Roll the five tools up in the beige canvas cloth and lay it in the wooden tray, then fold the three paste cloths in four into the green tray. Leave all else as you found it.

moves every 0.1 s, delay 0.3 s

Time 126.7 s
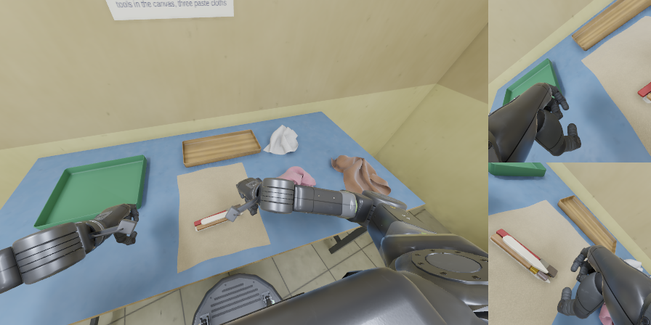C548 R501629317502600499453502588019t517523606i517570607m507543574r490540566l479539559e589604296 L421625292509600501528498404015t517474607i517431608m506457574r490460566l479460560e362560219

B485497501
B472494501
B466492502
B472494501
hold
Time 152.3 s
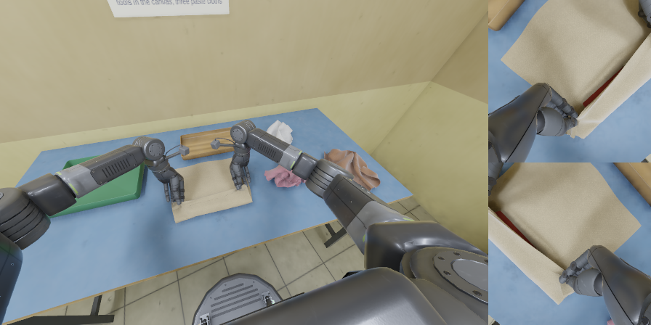C548 R495642341522564426463575554000t516553622i525545624m504555628r488547622l472548609e557594315 L440640323520564426498424434000t515459625i521448626m502452626r488453622l472451609e394572276

L499501501500500500500
R500499500
hold
hold
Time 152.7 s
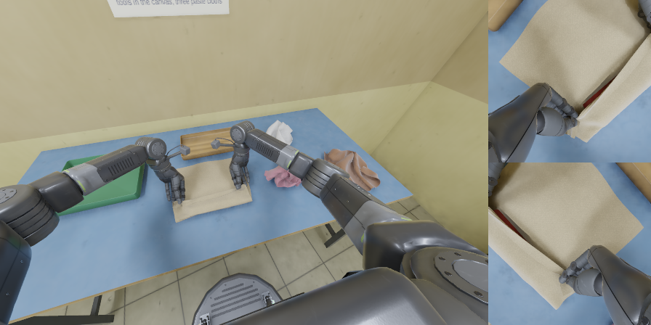C548 R495644343522563425463576553000t516553622i525545624m504555628r488547622l472548609e555594315 L439642325520563425498424435000t515459625i521448626m502452626r488453622l472451609e395573277

hold
hold
hold
R501499498 L500498499
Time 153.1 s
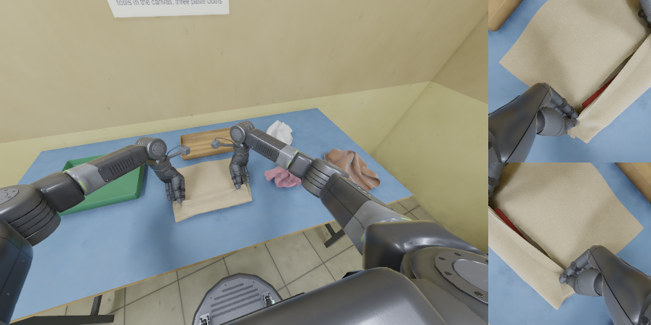C548 R495644343522563426463576553000t516553622i525545624m504555628r488547622l472548609e555594315 L439642325520563425498424435000t515459625i521448626m502452626r488453622l472451609e396573277

hold
hold
hold
hold
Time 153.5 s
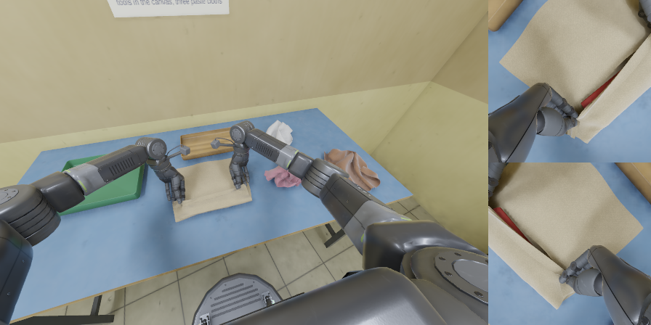C548 R495644343522563426463576553000t516553622i525545624m504555628r488547622l472548609e555594315 L439642325520563425498424435000t515459625i521448626m502452626r488453622l472451609e396573277

hold
hold
hold
hold
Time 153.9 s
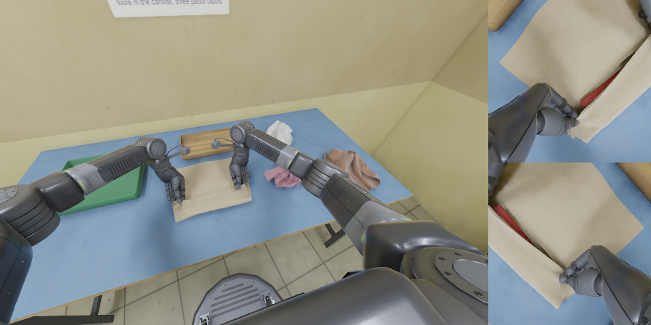C548 R495644343522563426463576553000t516553622i525545624m504555628r488547622l472548609e555594315 L439642325520563425498424435000t515459625i521448626m502452626r488453622l472451609e395573277

hold
hold
hold
hold
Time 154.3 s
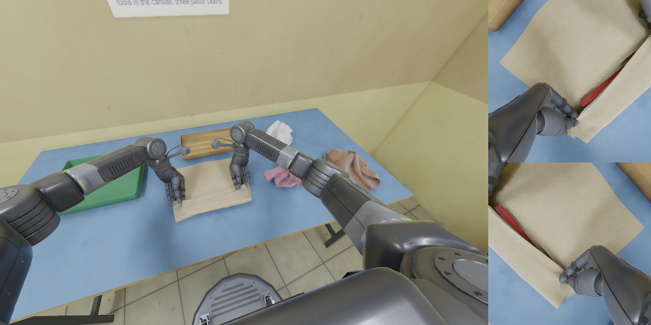C548 R495644343522563426463576553000t516553622i525545624m504555628r488547622l472548609e555594315 L439642325520563425498424435000t515459625i521448626m502452626r488453622l472451609e395573277

hold
hold
hold
hold
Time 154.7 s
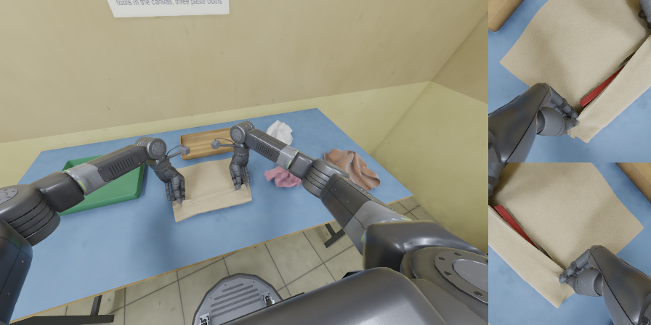C548 R495644343522563426463576553000t516553622i525545624m504555628r488547622l472548609e555594315 L439642325520563425498424435000t515459625i521448626m502452626r488453622l472451609e395573277

hold
hold
hold
hold
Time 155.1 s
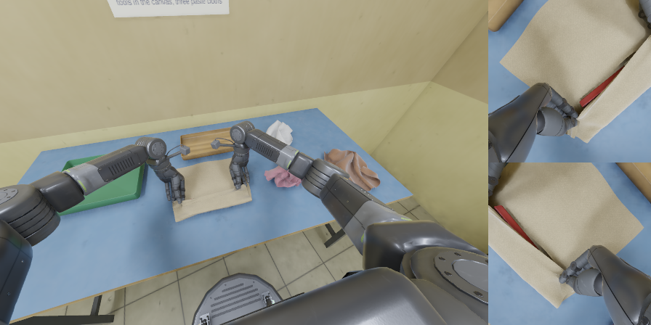C548 R495644343522563426463576553000t516553622i525545624m504555628r488547622l472548609e555594315 L439642325520563425498424435000t515459625i521448626m502452626r488453622l472451609e395573277

hold
hold
hold
hold
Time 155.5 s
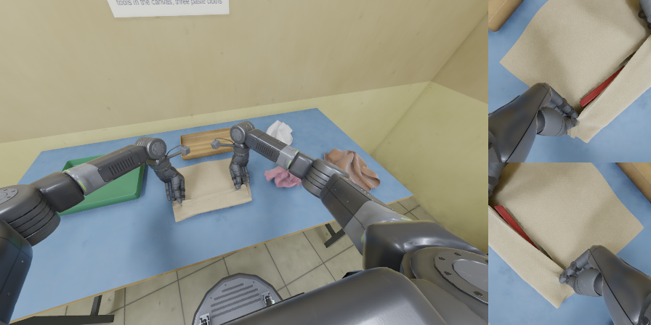C548 R495644343522563426463576553000t516553622i525545624m504555628r488547622l472548609e555594315 L439642325520563425498424435000t515459625i521448626m502452626r488453622l472451609e395573277

hold
hold
hold
hold
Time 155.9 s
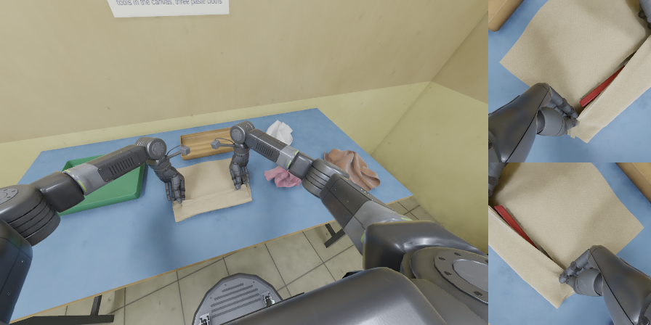C548 R495644343522563426463576553000t516553622i525545624m504555628r488547622l472548609e555594315 L439642325520563425498424435000t515459625i521448626m502452626r488453622l472451609e395573277

hold
hold
hold
hold
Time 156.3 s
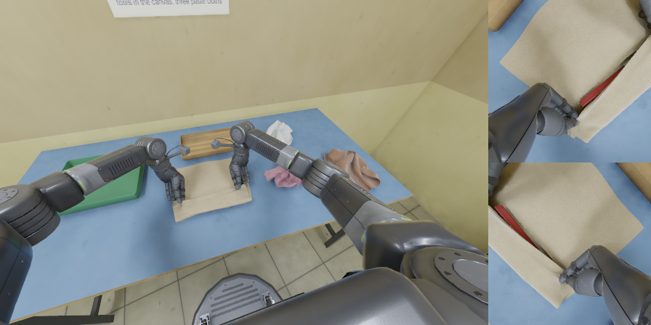C548 R495644343522563426463576553000t516553622i525545624m504555628r488547622l472548609e555594315 L439642325520563425498424435000t515459625i521448626m502452626r488453622l472451609e395573277

hold
hold
hold
hold
hold
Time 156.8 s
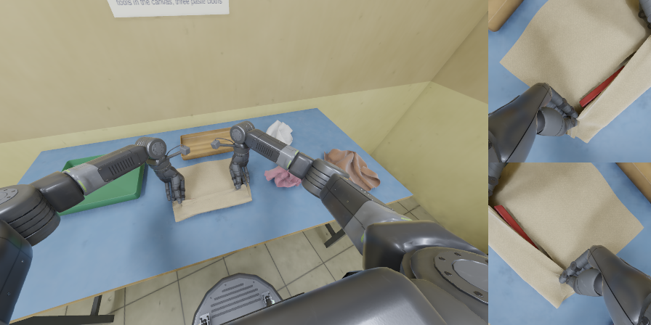C548 R495644343522563426463576553000t516553622i525545624m504555628r488547622l472548609e555594315 L439642325520563425498424435000t515459625i521448626m502452626r488453622l472451609e395573277

hold
hold
hold
hold
hold
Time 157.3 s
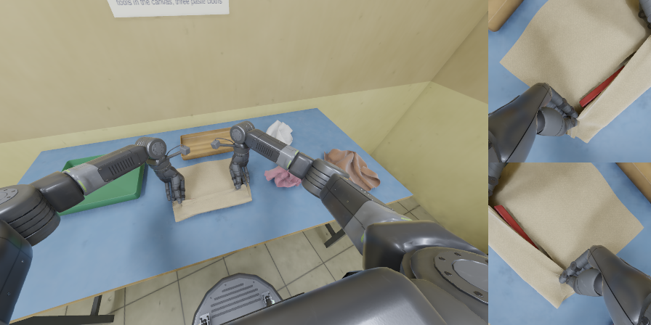C548 R495644343522563426463576553000t516553622i525545624m504555628r488547622l472548609e555594315 L439642325520563425498424435000t515459625i521448626m502452626r488453622l472451609e395573277

hold
hold
hold
hold
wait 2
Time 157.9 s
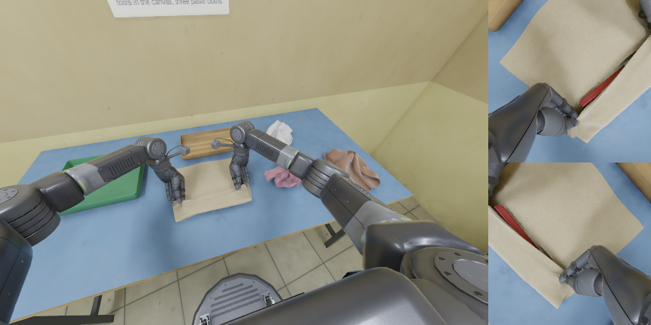C548 R495644343522563426463576553000t516553622i525545624m504555628r488547622l472548609e555594315 L439642325520563425498424435000t515459625i521448626m502452626r488453622l472451609e395573277

hold
hold
hold
hold
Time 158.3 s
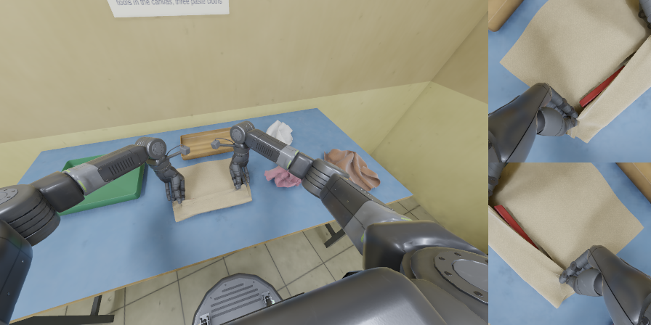C548 R495644343522563426463576553000t516553622i525545624m504555628r488547622l472548609e555594315 L439642325520563425498424435000t515459625i521448626m502452626r488453622l472451609e395573277

hold
hold
hold
hold
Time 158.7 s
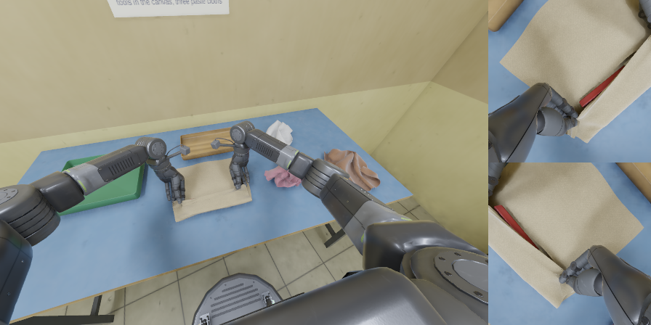C548 R495644343522563426463576553000t516553622i525545624m504555628r488547622l472548609e555594315 L439642325520563425498424435000t515459625i521448626m502452626r488453622l472451609e395573277

hold
hold
hold
hold
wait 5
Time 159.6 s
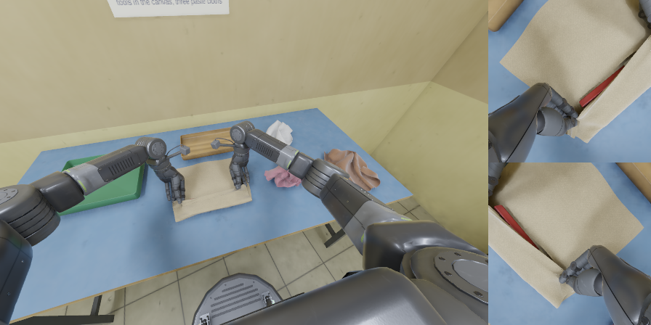C548 R495644343522563426463576553000t516553622i525545624m504555628r488547622l472548609e555594315 L439642325520563425498424435000t515459625i521448626m502452626r488453622l472451609e395573277

hold
hold
hold
hold
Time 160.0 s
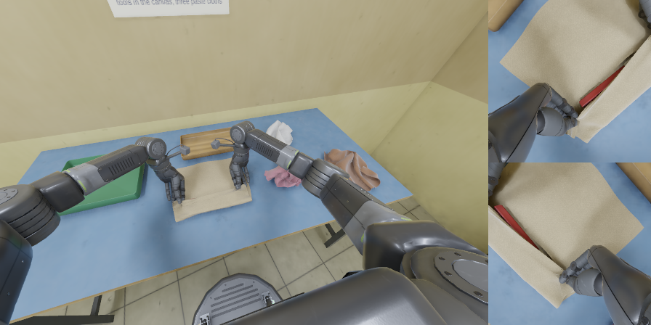C548 R495644343522563426463576553000t516553622i525545624m504555628r488547622l472548609e555594315 L439642325520563425498424435000t515459625i521448626m502452626r488453622l472451609e395573277

hold
hold
hold
hold
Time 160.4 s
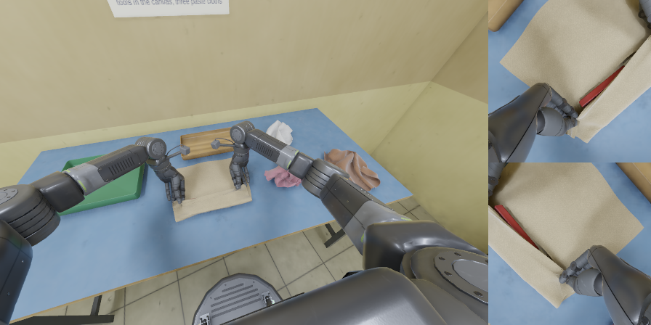C548 R495644343522563426463576553000t516553622i525545624m504555628r488547622l472548609e555594315 L439642325520563425498424435000t515459625i521448626m502452626r488453622l472451609e395573277

hold
hold
hold
hold
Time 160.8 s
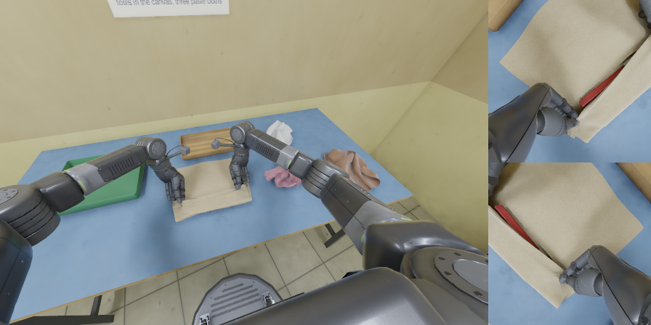C548 R495644343522563426463576553000t516553622i525545624m504555628r488547622l472548609e555594315 L439642325520563425498424435000t515459625i521448626m502452626r488453622l472451609e395573277

hold
hold
hold
hold
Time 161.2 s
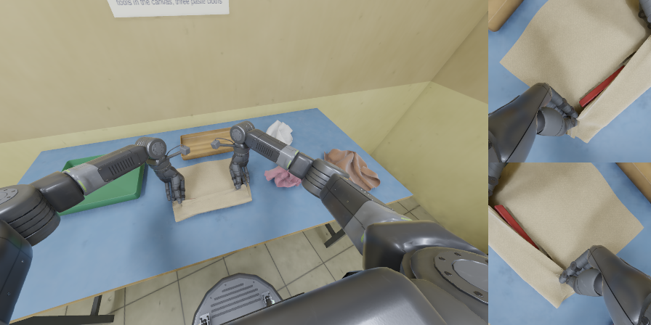C548 R495644343522563426463576553000t516553622i525545624m504555628r488547622l472548609e555594315 L439642325520563425498424435000t515459625i521448626m502452626r488453622l472451609e395573277

hold
hold
hold
hold
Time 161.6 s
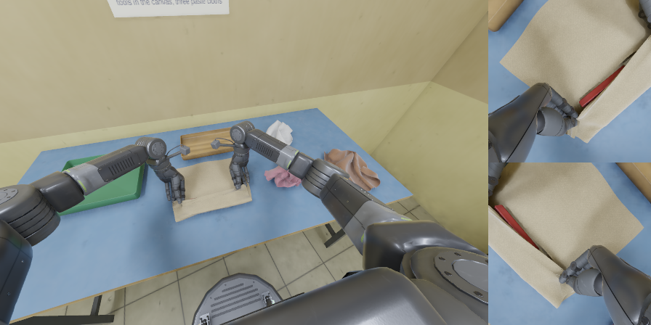C548 R495644343522563426463576553000t516553622i525545624m504555628r488547622l472548609e555594315 L439642325520563425498424435000t515459625i521448626m502452626r488453622l472451609e395573277

hold
hold
hold
hold
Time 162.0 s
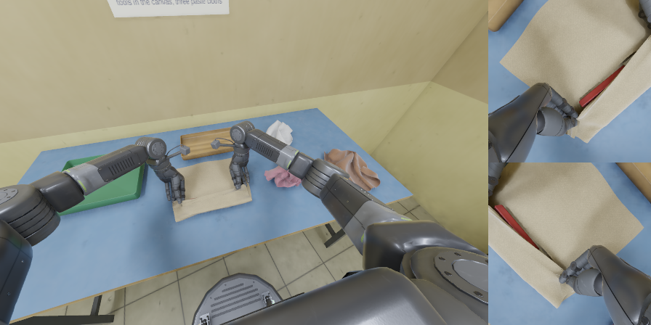C548 R495644343522563426463576553000t516553622i525545624m504555628r488547622l472548609e555594315 L439642325520563425498424435000t515459625i521448626m502452626r488453622l472451609e395573277

hold
hold
hold
hold
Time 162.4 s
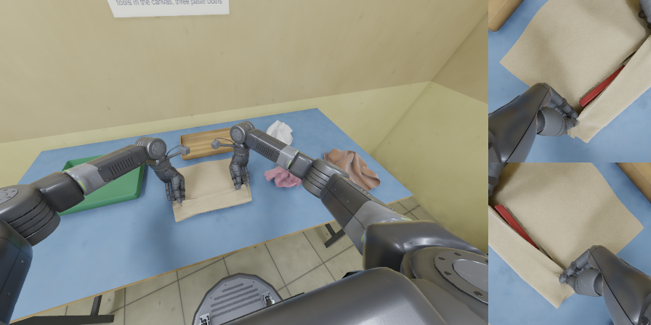C548 R495644343522563426463576553000t516553622i525545624m504555628r488547622l472548609e555594315 L439642325520563425498424435000t515459625i521448626m502452626r488453622l472451609e395573277

hold
hold
hold
hold
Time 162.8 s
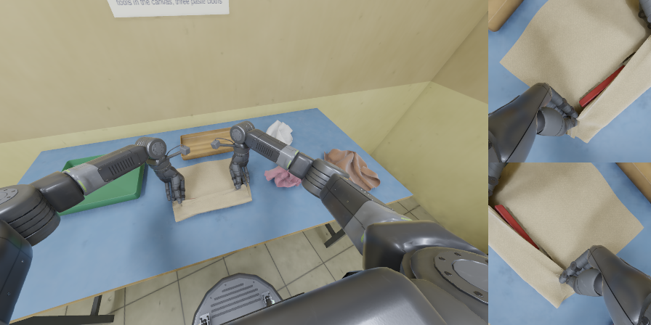C548 R495644343522563426463576553000t516553622i525545624m504555628r488547622l472548609e555594315 L439642325520563425498424435000t515459625i521448626m502452626r488453622l472451609e395573277

hold
hold
hold
hold
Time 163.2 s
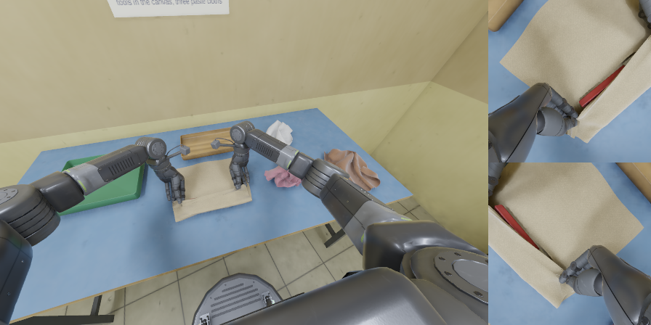C548 R495644343522563426463576553000t516553622i525545624m504555628r488547622l472548609e555594315 L439642325520563425498424435000t515459625i521448626m502452626r488453622l472451609e395573277

hold
hold
hold
hold
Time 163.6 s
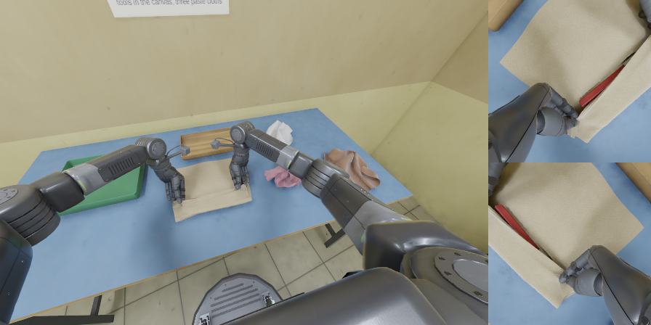C548 R495644343522563426463576553000t516553622i525545624m504555628r488547622l472548609e555594315 L439642325520563425498424435000t515459625i521448626m502452626r488453622l472451609e395573277

hold
hold
hold
hold
